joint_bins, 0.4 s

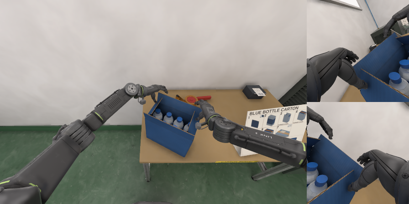R joints 49 63 -80 117 -12 -48 105, 544 -216 288, 49 20 -85, 87 -10 48, 71, tips 8 -3 104, 18 81 106, 3 80 106, -11 81 102, -23 81 89. L joints 52 15 -53 59 98 -37 -44, 642 -34 289, 11 -52 -85, -56 67 -49, 71, tips 7 3 104, 17 -81 106, 3 -80 106, -11 -81 102, -22 -79 90. Torso joints 864. Base. Head 1 47. Camera 131 1 794, 68 2 -73, 2 -100 0

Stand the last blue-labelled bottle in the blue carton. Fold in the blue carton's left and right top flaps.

118 111 129 111 112 127 134 218 132 129 128 128 128 128 128 128 128 128 128 128 128 128 128 119 118 131 118 129 134 113 221 131 127 128 128 128 128 128 128 128 128 128 128 128 128 128 128 128 128 128 128 128
